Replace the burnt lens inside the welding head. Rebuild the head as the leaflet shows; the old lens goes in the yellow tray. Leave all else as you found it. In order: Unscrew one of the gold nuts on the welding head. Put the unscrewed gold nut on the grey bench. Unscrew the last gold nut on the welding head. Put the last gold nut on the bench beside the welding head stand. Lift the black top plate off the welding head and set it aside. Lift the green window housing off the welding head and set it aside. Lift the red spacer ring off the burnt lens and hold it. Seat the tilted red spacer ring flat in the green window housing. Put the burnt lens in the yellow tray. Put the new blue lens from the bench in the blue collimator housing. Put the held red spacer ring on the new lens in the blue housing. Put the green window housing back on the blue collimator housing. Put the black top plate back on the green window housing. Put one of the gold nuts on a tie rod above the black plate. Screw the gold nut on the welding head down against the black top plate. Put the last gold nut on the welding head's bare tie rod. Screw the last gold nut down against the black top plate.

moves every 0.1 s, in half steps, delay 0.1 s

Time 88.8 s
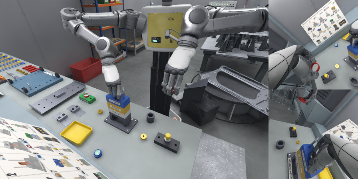C535 R475595382500600499523499403015t516529622i518573624m507547574r489544566e413521468 L531568355502600502553497585030t515473634i525427635m507426635r488432631e638518387

R503498503 Lt498491498
R503494501t500505499i501493498m500500499r500500499 Lt498491498
R503492503t500506498m500500498r500501498 Lt498491498
R503492503t500507499i501492497m500500498 Lt498491498
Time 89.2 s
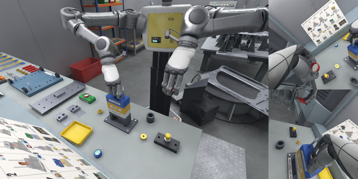C535 R474594382500600500523500403013t516531622i518572624m507547573r489545565e413520468 L531568355502600502553497585030t515473634i525427635m507426635r488432631e638518387

R505494502t500507499i501491497m500501497r500501498 Lt498491498
Rt500507498i502490496r500501498 Lt498491498
Rt500505498i501492497m500501497r500501497 Lt498491498
Rt500503499i501495498m500500499r500500499 Lt498491498
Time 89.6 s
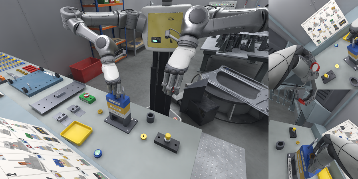C535 R475593382500600500523500403013t516531622i518572624m507548570r489546562e413519468 L531568355502600502553497585030t515473634i525427635m507426635r488432631e638517387

Rt500503499m500500501 Lt498491498
R503502503t500503499m500499502r500499501 Lt498491498
R503504501t500504499 Lt498491498
R503506501 Lt498491498
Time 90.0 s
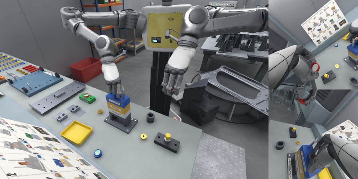C535 R474593382500600500523500403013t516531622i518572624m507548571r489545562e413519468 L531568355502600502553497585030t515473634i525427635m507426635r488432631e638517387

R504508500t500503499r500500501 Lt498491498
Rt500503499 Lt498491498
Rt500504499i501494498 Lt498491498
Rt500505500i501493498m500501499r500500499 Lt498491498
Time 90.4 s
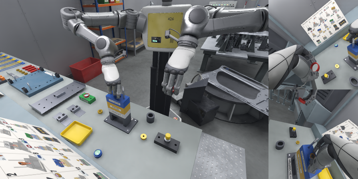C535 R475594382500600500523500403013t516531621i518572624m507548571r489545563e413520468 L531568355502600502553497585030t515473634i525427635m507426635r488432631e638518387

Rt500506499i501492497m500501498r500501498 Lt498491498i500507499
Rt500507499 Lt498491498
Rt500503500i501496499m500499500r500501500 Lt498491498
Rt500500499i501500500m500499501r500499502 Lt498491498
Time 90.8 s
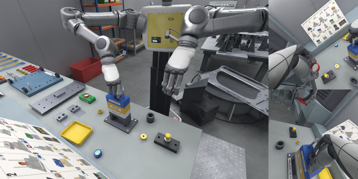C535 R475594382500600500523500403013t516531622i518572624m507548569r489546561e413520468 L531568355502600502553497585030t515472634i526427636m507426635r488432631e638518387

Rt500499500i500501500 Lt498491498
Rt500498500m500500501r500499501 Lt498491498
Ri500502500 Lt498491498
R503502501t500498500i500502500 Lt498491498i499507498
Rt499495500i499505500m500500501r500500501 Lt498491498
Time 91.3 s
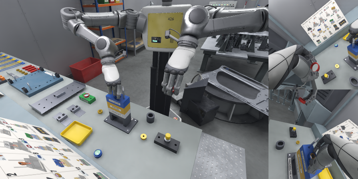C535 R475594382500600500523500403015t516529621i518574624m507548571r489545563e413520468 L531568355502600502553497585030t515472634i526427636m507426635r488432631e638518387

Rt499493501i499506500m500499505r500499504 Lt498491498
Rm500500506r500499505 Lt498491498m500501500
Rm500500506r500499505 Lt498491498
Rm500500504r500499504 Lt498491498
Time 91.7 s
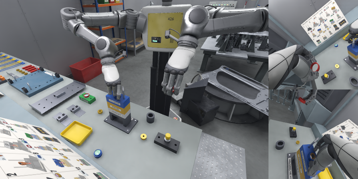C535 R475594382500600500523500403025t515523622i517580624m507547576r489544567e413520468 L531568355502600502553497585030t515472634i526427636m507426635r488432631e638518387

Rm500500503 Lt498491498
Lt498490498m500502499
Rm500500501r500500501 Lt498490498
Lt498490498
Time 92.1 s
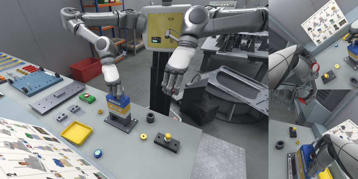C535 R475594382500600500523500403025t515522622i517580624m507547580r489543571e413520468 L531568355502600502553497585030t515472634i526427636m507426635r488432631e638518387

Lt498489498i499508498
Lt499489498
Lt499489497
Ri500499500 Lt499488497m500502500
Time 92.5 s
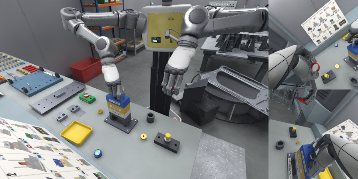C535 R475594382500600500523500403025t515522622i517580624m507547580r489543571e413520468 L531568355502600502553497585029t515472634i526427636m507426635r488432631e638518387

R505504502t500504500i500496500 Lt499488497
R505508502t501505500i501494500 Lt499488497
Rt501505500i501494500 Lt499488497i498509498m500503499
Rt501505500i501494500 Lt499488497
